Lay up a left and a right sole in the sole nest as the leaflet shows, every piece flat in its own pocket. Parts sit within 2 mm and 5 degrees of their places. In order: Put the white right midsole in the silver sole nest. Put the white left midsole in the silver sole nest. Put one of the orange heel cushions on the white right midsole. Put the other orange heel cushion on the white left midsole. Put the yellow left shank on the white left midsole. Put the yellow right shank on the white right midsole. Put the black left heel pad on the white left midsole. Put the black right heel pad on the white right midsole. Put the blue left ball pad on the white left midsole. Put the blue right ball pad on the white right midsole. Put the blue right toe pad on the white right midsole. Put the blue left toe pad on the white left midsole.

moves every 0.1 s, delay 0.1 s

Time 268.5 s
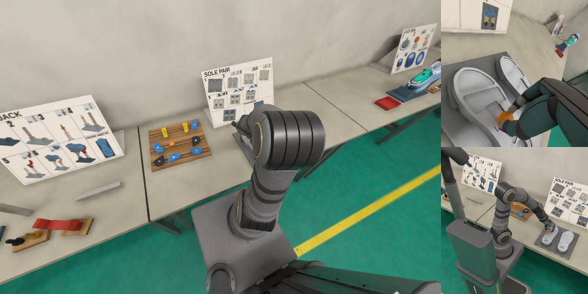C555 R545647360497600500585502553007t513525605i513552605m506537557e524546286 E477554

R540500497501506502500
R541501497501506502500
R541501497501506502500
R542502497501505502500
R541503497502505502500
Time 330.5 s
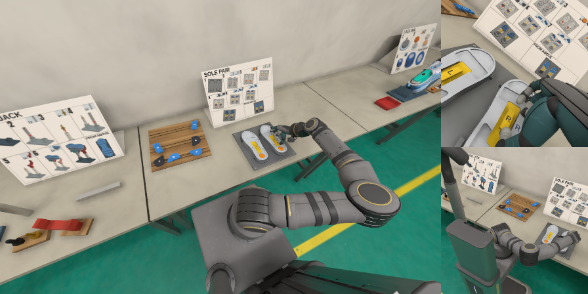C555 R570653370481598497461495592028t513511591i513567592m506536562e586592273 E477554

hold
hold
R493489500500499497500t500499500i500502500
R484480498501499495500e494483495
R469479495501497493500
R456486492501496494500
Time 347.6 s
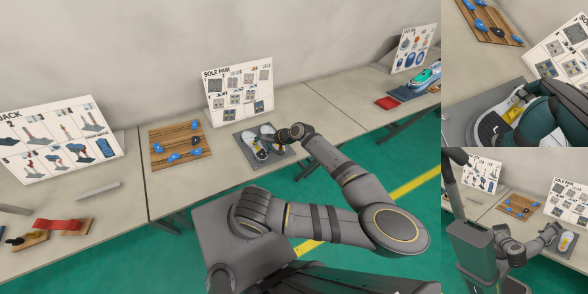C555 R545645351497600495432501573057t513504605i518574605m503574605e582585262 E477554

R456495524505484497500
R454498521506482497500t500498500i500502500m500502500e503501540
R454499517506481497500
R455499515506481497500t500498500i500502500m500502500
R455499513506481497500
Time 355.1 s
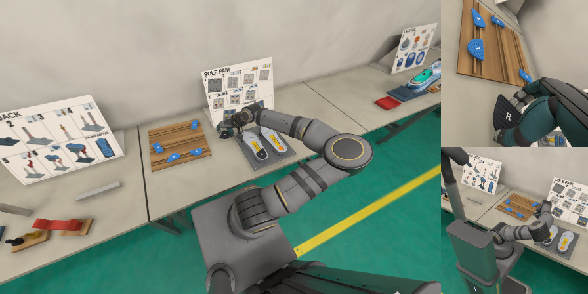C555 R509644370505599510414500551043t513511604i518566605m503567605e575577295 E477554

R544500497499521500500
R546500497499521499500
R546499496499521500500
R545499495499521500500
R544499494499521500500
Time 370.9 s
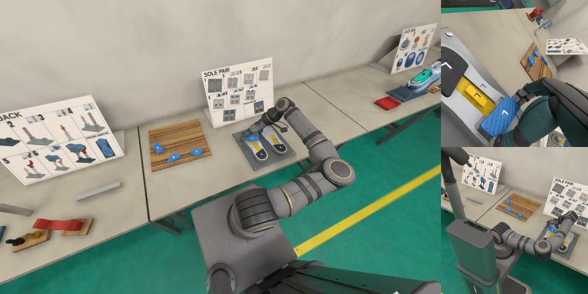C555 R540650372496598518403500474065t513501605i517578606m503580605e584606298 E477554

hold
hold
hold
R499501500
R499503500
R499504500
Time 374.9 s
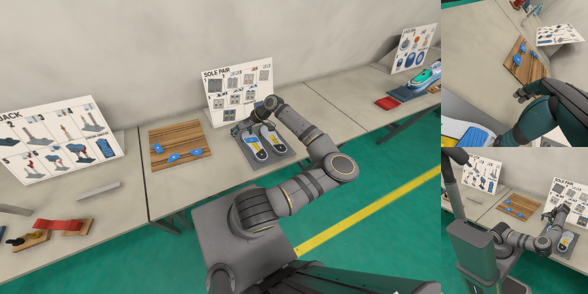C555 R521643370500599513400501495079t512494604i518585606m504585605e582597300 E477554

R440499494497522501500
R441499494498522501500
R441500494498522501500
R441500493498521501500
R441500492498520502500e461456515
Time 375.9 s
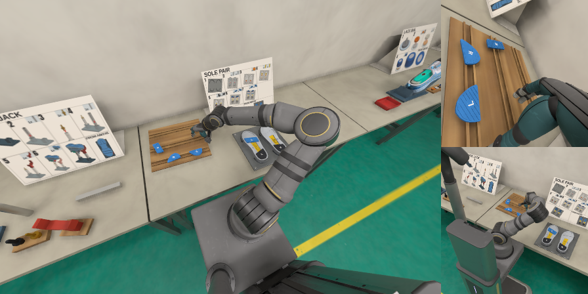C555 R469644363503600503416501554079t512494604i518585606m504585605e547562311 E477554

R443502496499517501500
R443501496499516502500
R442501496500516502500e442498503
R441503497500515502500
R441505498500515501500
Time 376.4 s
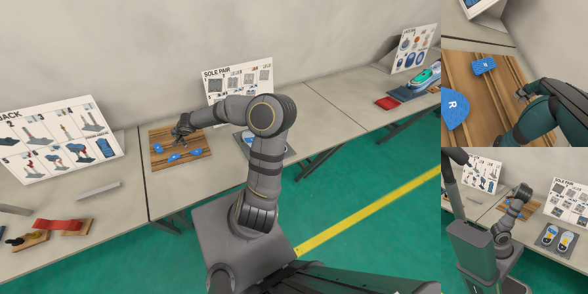C555 R444645361502600500432501573079t512494604i518585606m504585605e520558312 E477554

R441509498500514501500
R444512498501512500500
R455513498501509500500
R469512498501506500500
R484508499
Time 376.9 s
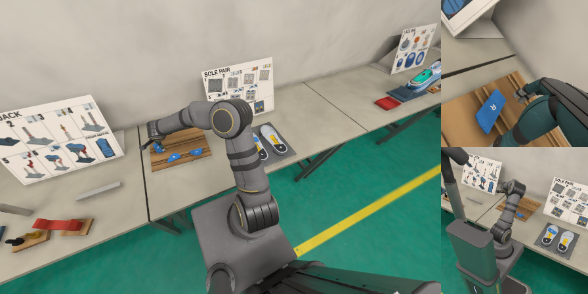C555 R420650359501600499446501584079t512494604i518585606m504585605e502567318 E477554

hold
R499500501501501500500
hold
hold
R501504501500500501500
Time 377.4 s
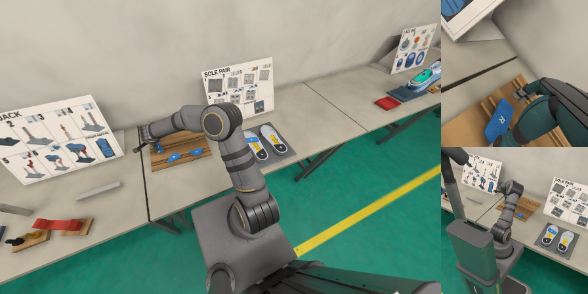C555 R417652359501600500449501586079t512494604i518585606m504585605e500568318 E477554

R501508501
R501511501e499506505
R500510500
R500508500
R501505500
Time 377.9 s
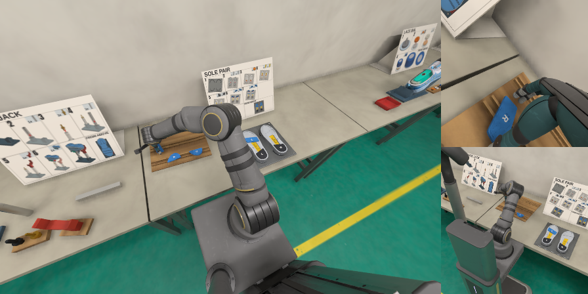C555 R417655360501600500449500586079t512494604i518585606m504585605e499570319 E477554

hold
hold
hold
Rt500503500i500498500m500498500
Rt500505500i500496500m500495500
Ri500496500
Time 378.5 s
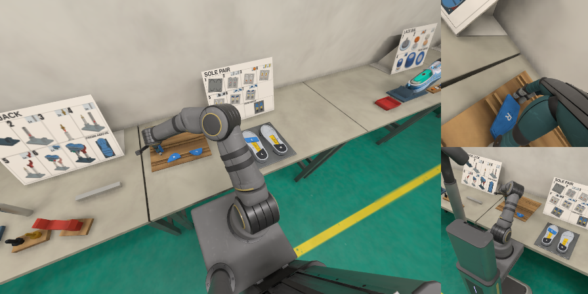C555 R417656360501600500449500586073t513497605i518582606m504583605e499570319 E477554

Rt500504500i500496500m500495500
Rt500504500i500496500m500495500
Rt500505500i500496500m500495500
Rt500499500i500501500m500499500
Rt500504501i500499500
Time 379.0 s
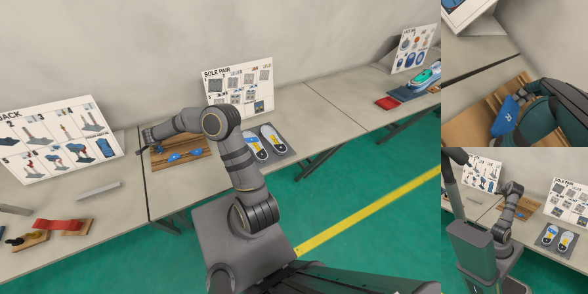C555 R417656360501600500449500586066t513499604i518578606m504577605e499570319 E477554

Rt500509501i500496501m500498500
Rt500510501
Rt500508500
Rm500497500
hold
hold
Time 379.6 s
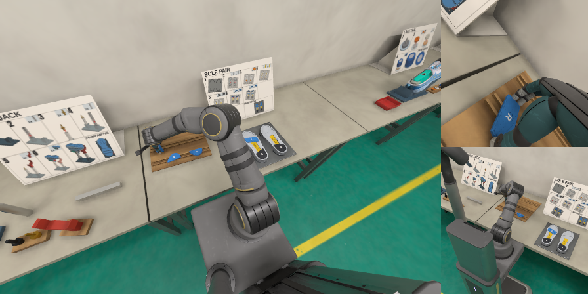C555 R417656360501600500449500586064t513501605i518578606m504578605e499570319 E477554

R500497501
R500494501
R500489501
R501487500
R501490500
hold
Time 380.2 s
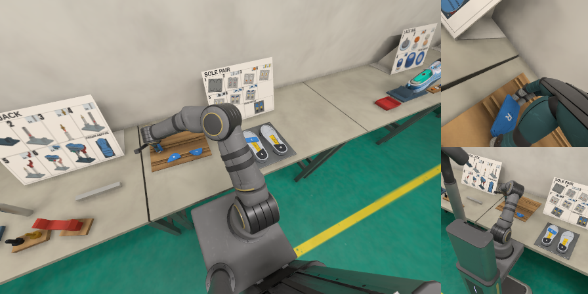C555 R417653360500600500448500586064t513501605i518578606m504578605e500568318 E477554

hold
R501499501
hold
R502498501
R509492501500498500500
R518486503500495500500
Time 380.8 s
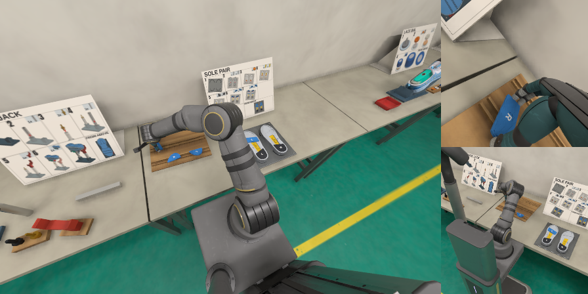C555 R418651360501600500448500586064t513501605i518578606m504578605e501568318 E477554

R530482504500492500500
R540484506500489499500
R547488506500487499500
R550492507500487499500e542485493
R552495506500486499500
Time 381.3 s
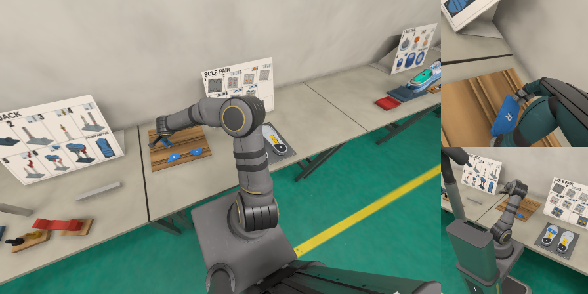C555 R435645362501600501435500576064t513502605i518578606m504578605e515559314 E477554

R552497506500486499500
R553498506500486498500
R553498506501486498500
R553498506501486499500e559513501
R552497506501486499500
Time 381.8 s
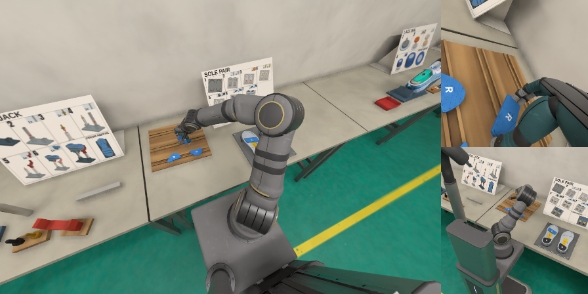C555 R458645364503600503420501561064t513502605i518578606m504578605e537559312 E477554

R551496507501486499500
R551496507501485499500
R551497507502485499500
R552499507502485499500
R552500507502485499500e547541488
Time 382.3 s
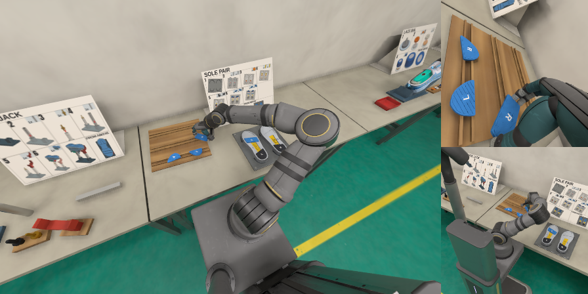C555 R481643367503600507409500542064t513502605i518578606m504578605e563572310 E477554

R553501508502485499500
R553500509502484499500
R552499510502484499500
R551500509502484499500
R551501508503483499500
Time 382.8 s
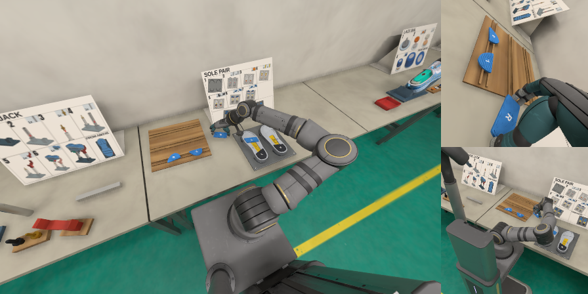C555 R504643371502599511402500519064t513502605i518578606m504578605e578589304 E477554

R551501507503483500500e514529490
R551501508503482500500
R551500509503482501500
R552500510503482501500
R551501510503483501500
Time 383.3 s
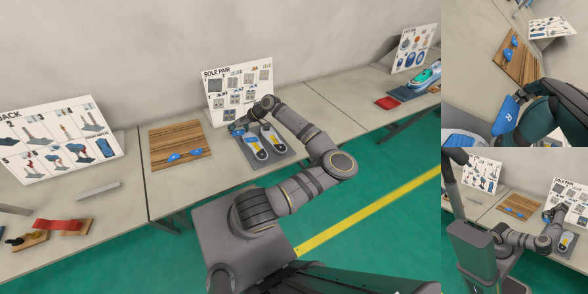C555 R527643375496599517400498492064t513502605i518578606m504578605e582600300 E477554

R551501509503483501500
R550502509502483500500e497512511
R551502510502483500500
R550503510501483500500
R550504510501484500500
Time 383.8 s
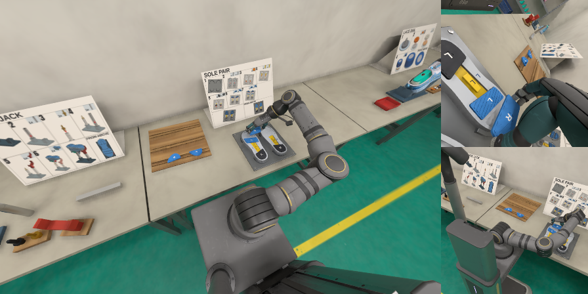C554 R551641379489598519406496465064t513502605i518578606m504578605e584603305 E477554

R549507509500485499500
R546511507500486499500
R532516504
R517517502500495499500
R505513501
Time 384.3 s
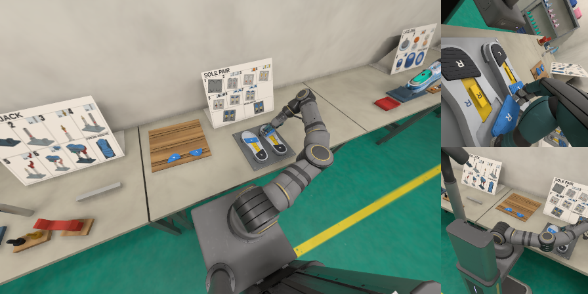C554 R568647381485597517414496449064t513502605i518578606m504578605e578604314 E477554

hold
hold
hold
R499500500500500499500
R500500499
R501501499
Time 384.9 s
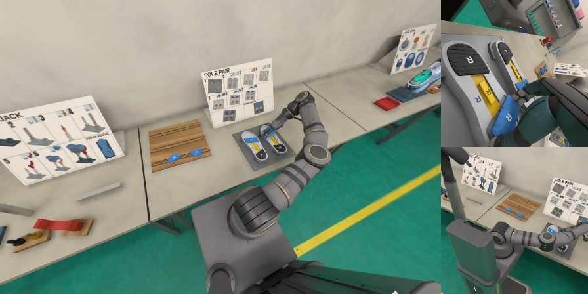C554 R568648381486598517414497448064t513502605i518578606m504578605e578605314 E477554

R501502499
R500503500
R500503500
R500503500
hold
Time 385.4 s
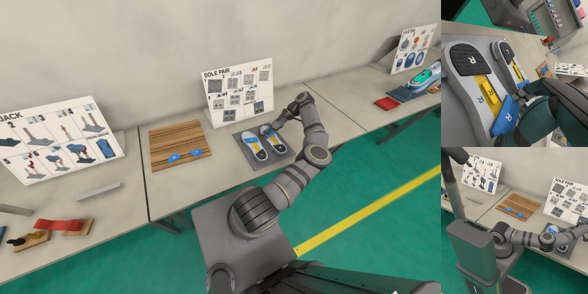C554 R569649381486598517414497448064t513502605i518578606m504578605e579605314 E477554

hold
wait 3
R498500500
Re499504501
R499501500
hold
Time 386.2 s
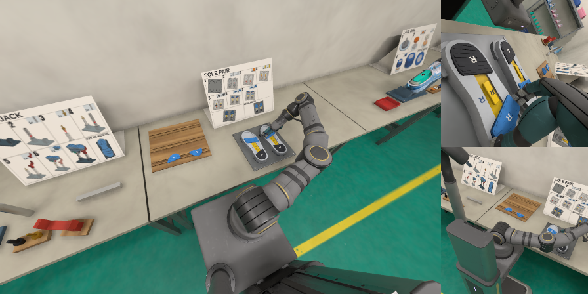C554 R569650381486598517414497448064t513502605i518578606m504578605e579606313 E477554

Rt501508501i499496500m500496500
hold
hold
Rt501504500i500498500m500498500
R499500501t500500499i501500500m500501500
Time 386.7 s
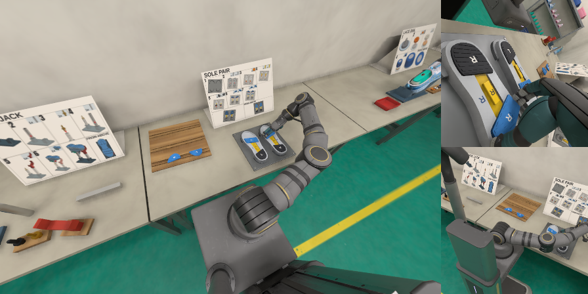C554 R569650381486598517414497448064t512502605i517578606m504578606e579606313 E477554

Rt500499500i500501500
Rt500498500i500502500m500502500
Rt500498500i500502500m500502500
Rt500497500i500503500m500503500
Rt500497500i500501500
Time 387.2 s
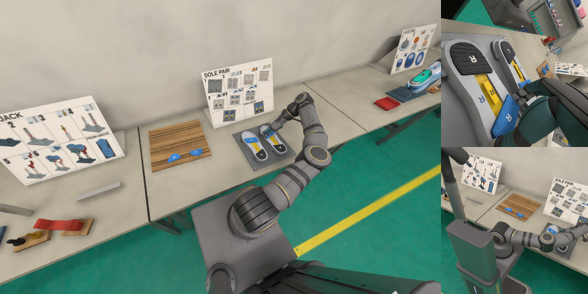C554 R569650381486598517414497448068t512500604i518581606m503580606e579606313 E477554

Rt500497500i500499500
Rt500498500
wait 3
R499498500i500501500m500501500
R499494500
R499489500t500498500i500503500m500503500
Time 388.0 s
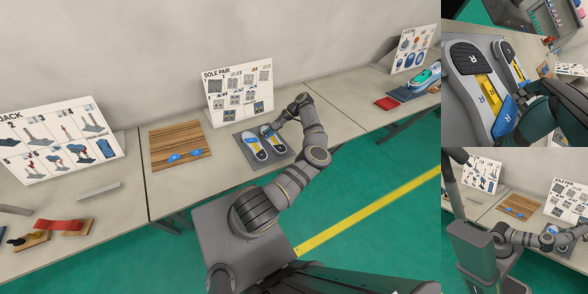C554 R568650381486598517414497448073t512496604i518581606m503583606e579606313 E477554

R500484500i500503500
R500485500t501498500
Ri500501500
Ri500501500
hold
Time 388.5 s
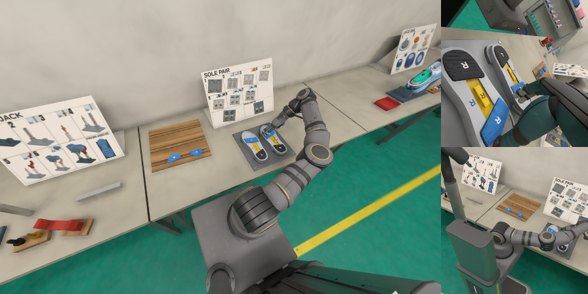C554 R569645381486598517414497448079t513493604i518585606m503585606e578603314 E477554

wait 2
R500499500499504500500t500503500i500499500m500498500
R500499501498508499500t500503501i499500500m500500499
R501498501496514498500t500507502i500497501m500498500
R501498501496517498500t500504500i500496500m500496500e506501490
R502498501496519498500t500502499i500492499m500495500
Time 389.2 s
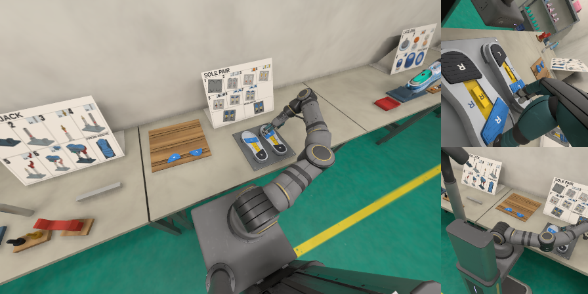C554 R569644381489598515409497458073t513498606i517583606m503583605e580603311 E477554

R502499501496519498500t500502499i500492499m500495500
R502498501496520498500i500498499m500495500
R501499501496520498500t500503500i500495500m500495500
R502499501496520498500t500503500i500495500m500495500
R501499502496519498500t500503500m500495500e507498487
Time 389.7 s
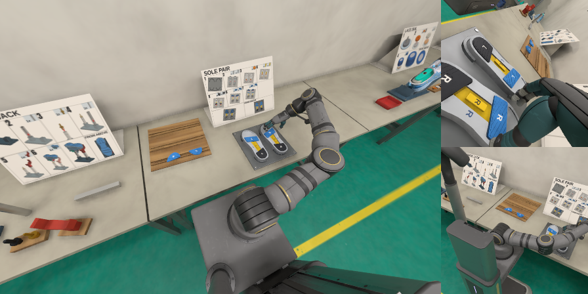C555 R568645380497599511401498489060t513502605i517574605m504575605e581602305 E477554

R501499502497520499500t500503500m500496500
R501499502497520499500t500503500
R501500501497520499500t500503500
R501499502497520498500t499500500
R501499502497520498500t500503500i500497500m500498500
